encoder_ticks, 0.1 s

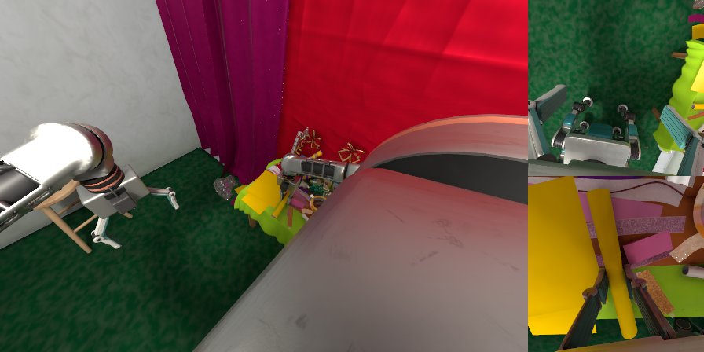R joints 24 52 -27 82 78 -86 115, 482 -538 33, 0 0 -100, -98 -18 0, 26. L joints 95 8 -79 87 121 -122 119, 571 -6 366, 0 0 -100, 0 -100 0, 144. Torso joints 172. Head -46 47. Camera 181 -57 812, 47 -49 -73, -72 -69 0
2318,2636,1746,2978,2934,1066,3352,26,3128,2143,1146,3034,3429,661,3397,144,172,1524,2584

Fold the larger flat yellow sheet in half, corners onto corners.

2318,2627,1743,2964,2922,1078,3343,20,3128,2143,1145,3034,3429,661,3398,144,172,1523,2584
